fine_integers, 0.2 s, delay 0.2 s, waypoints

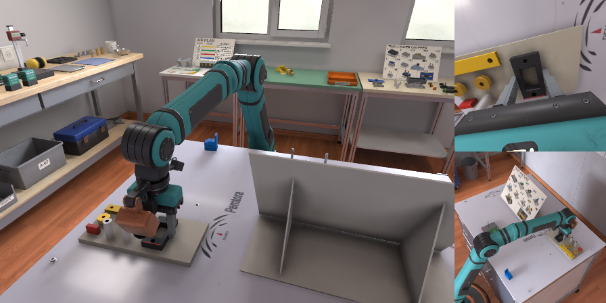R 909 -85 30, -1 0 -100, -6 100 0, 49. Base. Camera 1367 232 520, -84 -28 -47, -31 95 0
90890,-8512,2988,1002,-31345,67,4942,0,0,0

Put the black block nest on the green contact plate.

90890,-8512,4988,1007,-31445,-61,3805,-1,-4,-1
